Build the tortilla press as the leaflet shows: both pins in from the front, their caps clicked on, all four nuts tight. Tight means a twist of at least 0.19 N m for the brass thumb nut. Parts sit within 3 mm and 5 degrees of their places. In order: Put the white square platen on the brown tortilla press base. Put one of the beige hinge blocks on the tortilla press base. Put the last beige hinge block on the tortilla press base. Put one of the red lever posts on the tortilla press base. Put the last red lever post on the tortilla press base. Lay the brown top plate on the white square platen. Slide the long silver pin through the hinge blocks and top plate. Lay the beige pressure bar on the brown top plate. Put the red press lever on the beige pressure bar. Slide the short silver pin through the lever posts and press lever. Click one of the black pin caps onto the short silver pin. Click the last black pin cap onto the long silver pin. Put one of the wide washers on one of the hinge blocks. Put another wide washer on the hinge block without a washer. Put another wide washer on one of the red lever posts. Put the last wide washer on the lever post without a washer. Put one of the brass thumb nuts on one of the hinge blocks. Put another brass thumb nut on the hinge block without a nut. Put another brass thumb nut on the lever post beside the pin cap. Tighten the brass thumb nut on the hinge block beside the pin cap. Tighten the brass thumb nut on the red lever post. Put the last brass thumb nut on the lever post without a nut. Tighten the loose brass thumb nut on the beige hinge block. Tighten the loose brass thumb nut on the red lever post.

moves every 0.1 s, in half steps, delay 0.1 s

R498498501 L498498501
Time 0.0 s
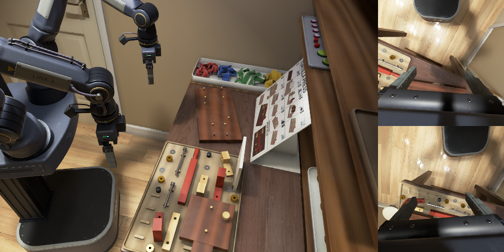C545 R448658379500600500486500599110e382560363 L465655475500600500486500599110e397567502

B504501502
B513502508
B525504515
B538507522
B549509528
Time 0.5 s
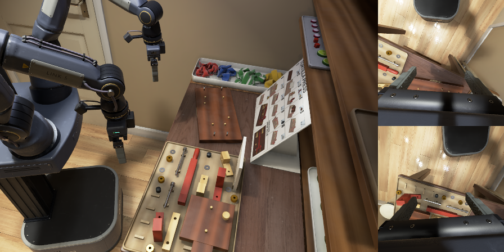C545 R456658384500600500483500599110e389560365 L470654480500600500483500599110e401568505

B557511534
B561512537
B563513538
B566513539
B561512536
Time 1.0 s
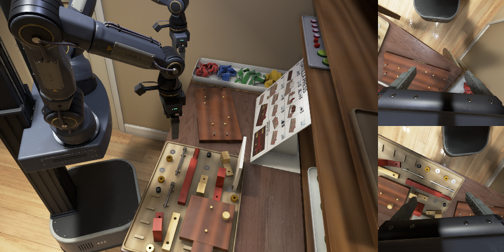C545 R492658411500600500471500596110e426560382 L494654508500600500471500596110e420568522

R494498499 L494498499 B555511533
B547509529
B536507522
B524504515
B510502506
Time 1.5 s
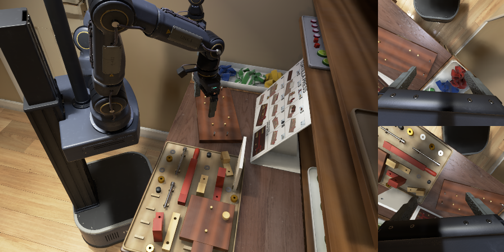C545 R518658435500600500461500592110e456560400 L510655532500600500461500592110e436567539

hold
hold
hold
hold
hold
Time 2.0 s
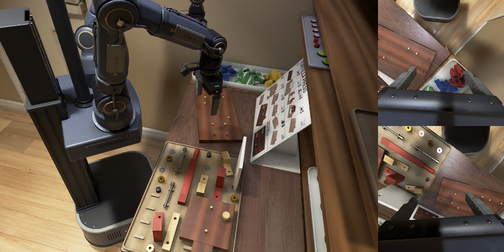C545 R519658436500600500460500592110e460560402 L510655533500600500460500592110e437567541

hold
hold
R501498494500496500500 L493498504
R510496486500490500460 L483496511500500500460
R528494463500476500460 L459494529500500500460
R546496439500460500460 L435492547500500500460
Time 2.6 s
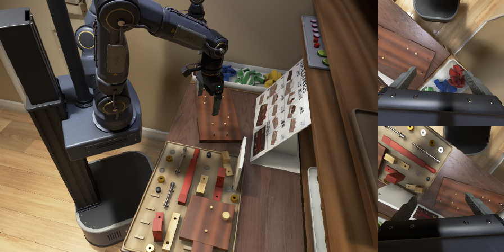C545 R520658435500600500457500590110e460561402 L509654534500600500460500592110e436567542

R562512416500444500500 L415496563
R573532404499436498460 L401500572
R580554395499434498460 L393510575
R580564393499432498466 L387524576
R568546407501440497500 L391550574
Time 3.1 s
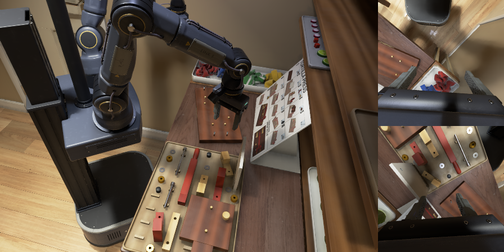C545 R537664413499600500420500560060e471565402 L487655550500600500460500592110e416562547

R555522423501450497500 L395568573500500500460
R538506449499464498500 L402572569500500500460
R520500475499480498500 L419558555500500500460
R506498491 L445536536500500500472
R501498497 L472516519
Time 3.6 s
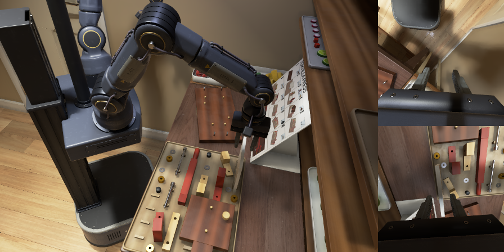C545 R550670396500600500403500525040e482572398 L462670567500600499461501592044e404561550

L490502507
hold
hold
hold
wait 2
R496496501
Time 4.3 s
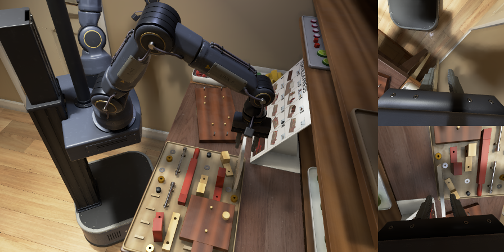C545 R550670396500600500403500525040e482572398 L458672570500600499461501592030e403561551

hold
hold
hold
R498504501
R498512501
R498522501
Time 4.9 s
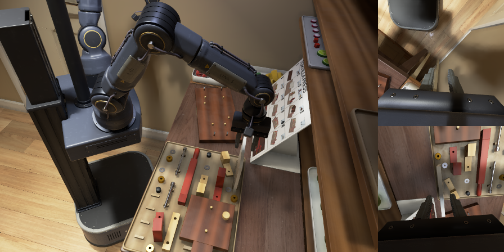C545 R550670396500600500403500525040e482572398 L458672570500600499461501592030e403561551

R498530501
R497534502
R497532502499500498500
R498522501
R498514501
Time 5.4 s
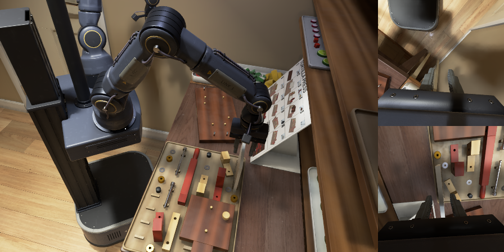C545 R550678396501600500403501525040e485574398 L459672570500600499461501592030e403561551

R498506501
hold
hold
R498496501500498500460
hold
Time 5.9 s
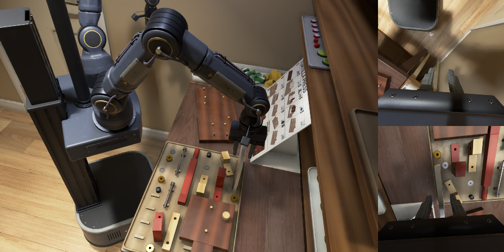C545 R550680396501600500403501525040e486575398 L458672570500600499461501592030e403561551

R497498499500500500500
hold
hold
hold
hold
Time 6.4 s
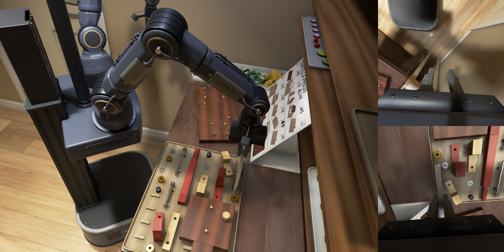C545 R550680396501600500403501524010e486575398 L458672570500600499461501592030e403561551

hold
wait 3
Re506496520
Re509494535
Re511494538
Re510496537
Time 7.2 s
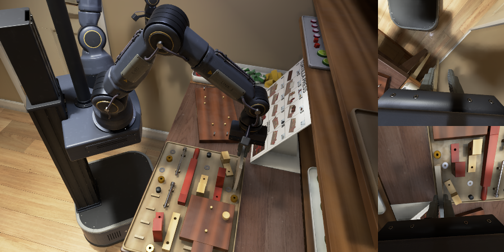C545 R550680396500600500403501524009e487574402 L458672570500600499461501592030e403561551

Re511496538 L497498499
Re511498538
Re511498538
Re512500540
R500492500e507500533
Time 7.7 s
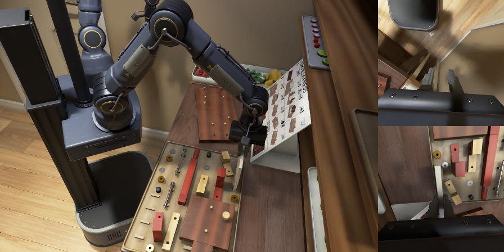C545 R550680396501600500403501524009e490573411 L458672570500600499461501592030e403561551

R500480500e498496518
R497462499
R496440501499502498500
R493430512500514493500
R488436532503532486500
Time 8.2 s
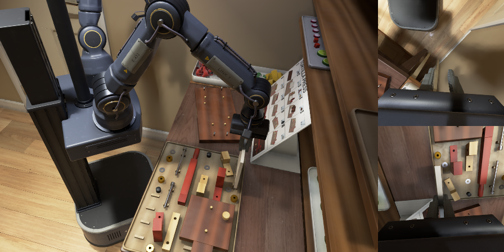C545 R550671397502600499403502526009e487570415 L458672570500600499461501592030e403561551

R482454557506550477500
R478470576511570469500
R478482586517578465500
R477490585523576466500
R476494580526572466500e441480515
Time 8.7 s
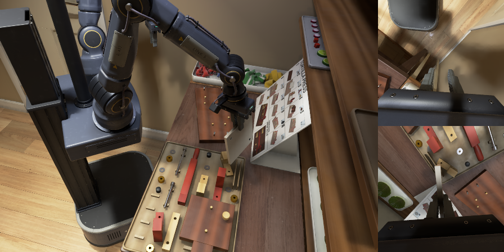C545 R546663414527596501434518573009e468560415 L458672570500600499461501592030e403561551

R476494580531570468500
R475492583534568468500
R473492587541568468500
R470492593550572463500
R470492596557572460500
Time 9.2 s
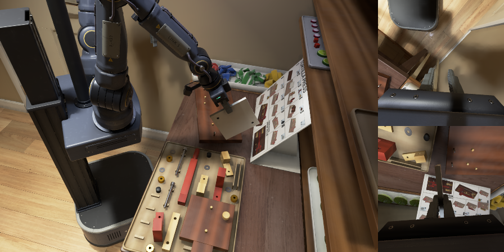C545 R540662435556583503494500600009e455556426 L458672570500600499461501592030e403561551

R470490593561566462500
R469492592567560463500
R468492593571558463500
R468500593576552462500
R469514595580546462500
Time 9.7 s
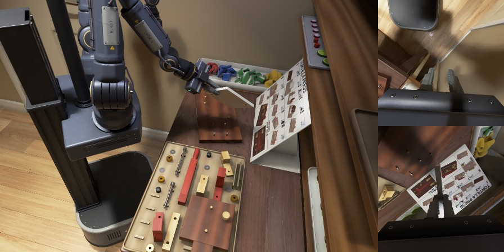C545 R532660460582557503537441572009e442560454 L458672570500600499461501592030e403561551

R471530591581540464500e507570624
R470544586579532467500e501596633
R473554568565522472500e501600619
R481560544547514481500
R490560521525506491500
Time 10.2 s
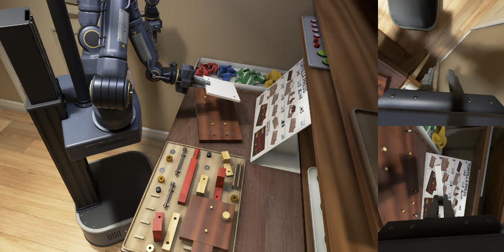C545 R524671482596527504527404509009e442579485 L458672570500600499461501592030e403561551

R495564508
R497562499
R499564498
R501558497
R501550497e507564529
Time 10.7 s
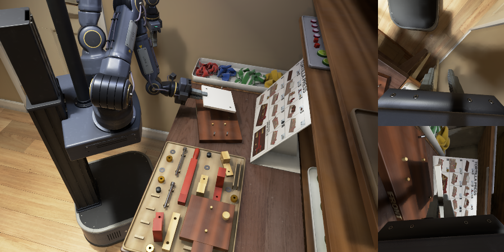C545 R524688484597525504525403501009e447598499 L458672570500600499461501592030e403561550

R499536498502500499500e503550519
R497520499
R499508498
R501500497499500498500 L499498498
hold
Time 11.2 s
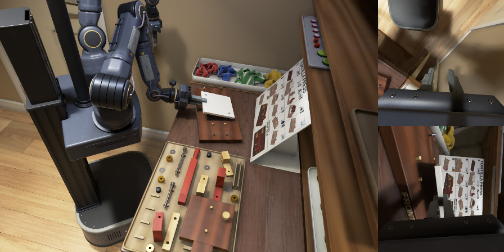C545 R524695484597525504525403501009e448608503 L458672570500600499461501592030e403561551

R499498498501500497500
R499498498
hold
hold
R499500496
R499502496
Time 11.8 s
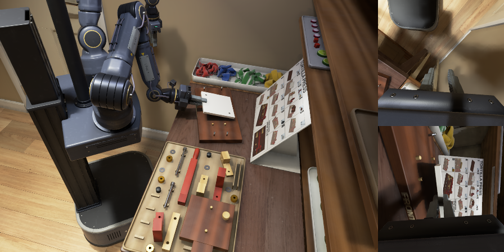C545 R524695484597524504524403501009e448608504 L458672570500600499461501592030e403561551

R501504494
R501504497
R501502497
R498504497
R499506496
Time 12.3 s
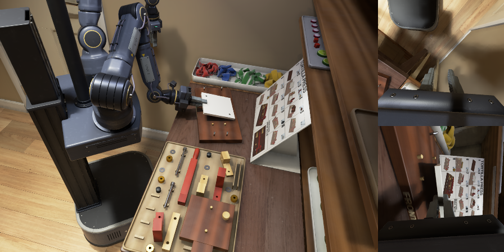C545 R524696483597524504524403501009e449610504 L458672570500600499461501592030e403561551

R499508498
R499506498
hold
hold
hold
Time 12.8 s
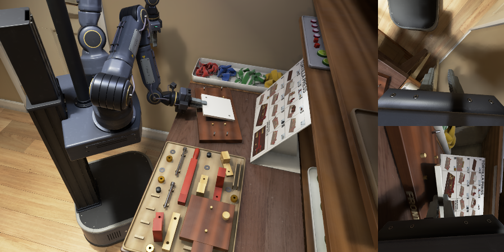C545 R524698483597523504523403501009e449612505 L458672570500600499461501592030e403561551

hold
hold
hold
R501500497
hold
hold
R499498498500500500535
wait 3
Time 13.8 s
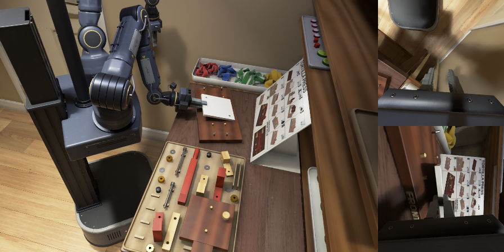C545 R524698483597523504523403501009e449612505 L458672570500600499461501592030e403561551

hold
hold
hold
hold
hold
R499500496499500503500
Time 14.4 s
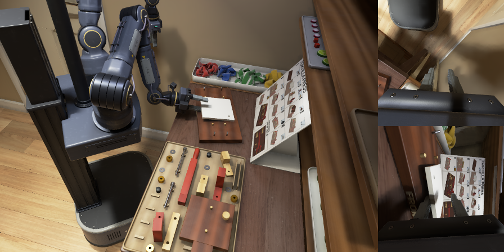C545 R524698483597523504523403501045e449612505 L458672570500600499461501592030e403561551

R499500496500500507500
R501502497499500517500
R502504499499500527500
R502504499499500534500
R499504498500500536500
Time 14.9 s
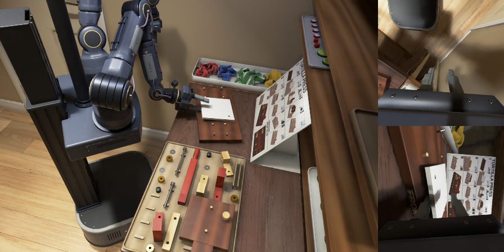C545 R525699483593537504537407502045e452605502 L458672570500600499461501592030e403561551

R496504498499500532500
R494504499500500529500
R489502498500500522500
R483500497499500513500e494480487
R479500497
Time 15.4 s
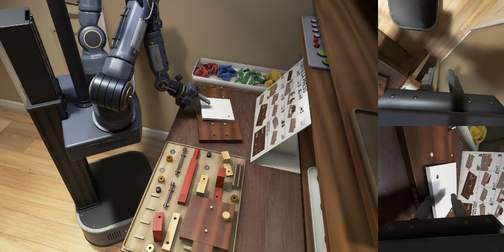C545 R523700483581559503559419502044e460590491 L458672570500600499461501592030e403561551

R479500497501500504500
R483500497
R489498498
hold
hold
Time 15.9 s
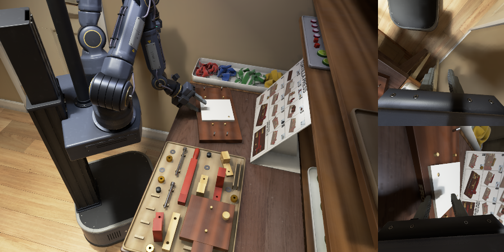C545 R519700482579561503561421502044e457588490 L458672570500600499461501592030e403561551

R499500498
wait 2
R499492498503500501500
R498482497506502501496
R499456498514506500500
R500426500524508501500
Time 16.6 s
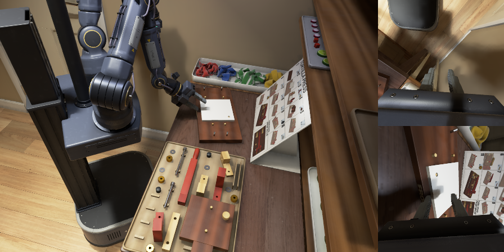C545 R519698482579562504562421500044e457586489 L458672570500600499461501592030e403561551

R500404500535512503500
R502396496545514506500e493402368
R508406480550516515500e502412346
R515420457554516524500e519426310
R524432434553514530500
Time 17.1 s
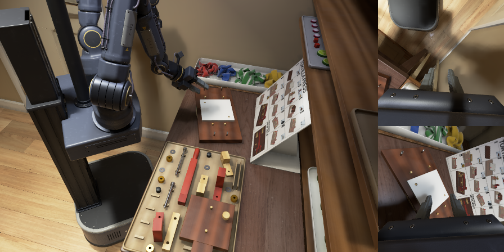C545 R520674481575564518565433464040e456564460 L458672570500600499461501592030e403561551

R534452406542508528500
R540470390526504521500
R536486395510500515500
R528494419498496508500
R526500430494494506500
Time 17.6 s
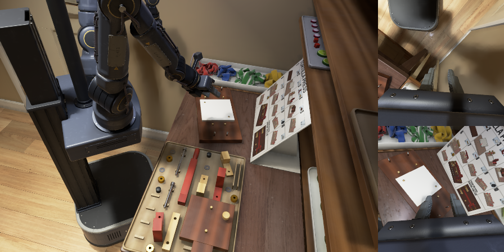C545 R529665457562572532574459447040e459558412 L458672570500600499461501592030e403561551

R522502438493494504500
R517504449492494505500
R511508462492494505500
R507508471493496504500
R507508471495496503500
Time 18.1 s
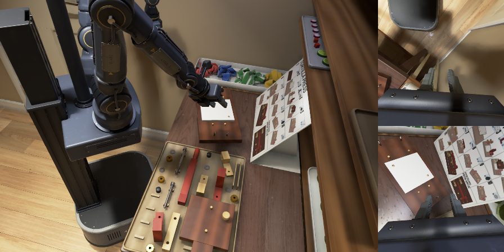C545 R533666444557577530579460454040e457560403 L458672570500600499461501592030e403561551

R507508471495494503500
R508508468493496504500
R508506468493496504500
R507506471493494504500
R508508468493494504500
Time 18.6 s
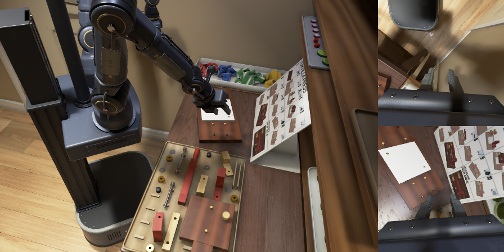C545 R536669437553580528582460459040e459562398 L458672570500600499461501592030e403561551

R515534442485486514500e532520469
R526568404471472529500
R526592390461460540500
R516600408456450546500
R502594441457450545500
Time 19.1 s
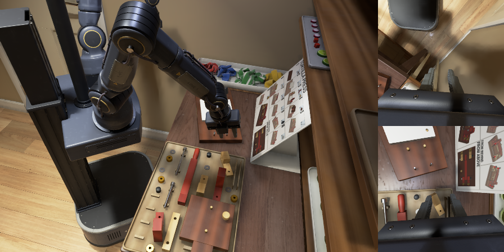C545 R541684417527595518596475488040e471569391 L458672570500600499461501592030e403561551

R494580473465458537500
R492556491476474525500
R493530497487488513500e536528508
R496510498496496505500e512512500
Re504506499
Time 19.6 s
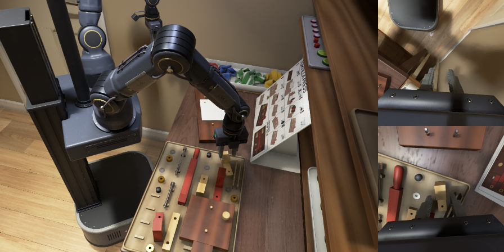C545 R541700411500600500598500517040e492582393 L458672570500600499461501592030e403561551

hold
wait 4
R497498502
hold
hold
R500502500
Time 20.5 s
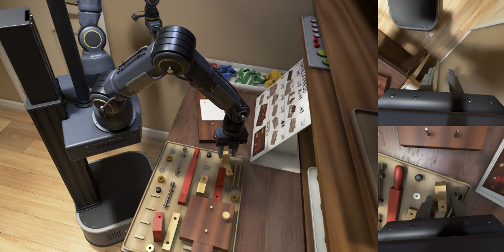C545 R541700412500600500598500518040e492582393 L458672570500600499461501592030e403561551

R500508500
R499518498
R497526499
R497530499499500498500
R498530501
